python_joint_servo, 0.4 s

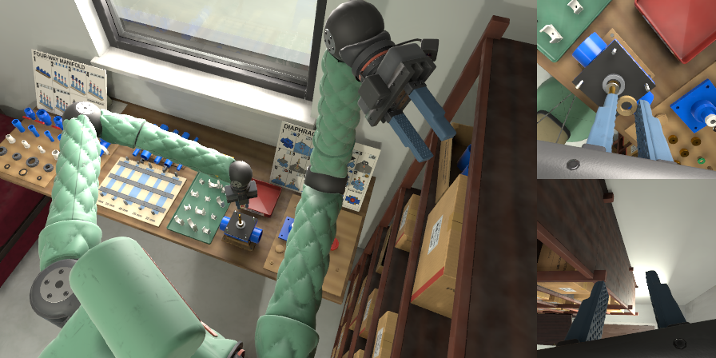R joints 86 -10 -2 106 40 90 73, 422 -305 1091, -63 -76 -13, 4 -19 98, 40. L joints 89 43 -113 117 -102 69 -64, 647 144 206, 0 0 -100, 63 -77 0, 20. Torso joints 844. Base. Camera 46 -250 1482, 49 23 -84, 44 -90 1
right.servo_j([1.503, -0.168, -0.034, 1.846, 0.697, 1.563, 1.271])
right.gripper.move(0.040)
left.servo_j([1.556, 0.744, -1.976, 2.034, -1.782, 1.206, -1.121])
left.gripper.move(0.020)
torso.move(0.844)
base.move(0.000, 0.000, 0.000)

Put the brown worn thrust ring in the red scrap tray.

right.servo_j([1.506, -0.169, -0.034, 1.845, 0.697, 1.562, 1.271])
left.servo_j([1.480, 0.666, -1.971, 1.780, -1.758, 1.140, -1.282])
left.gripper.move(0.014)
torso.move(0.843)
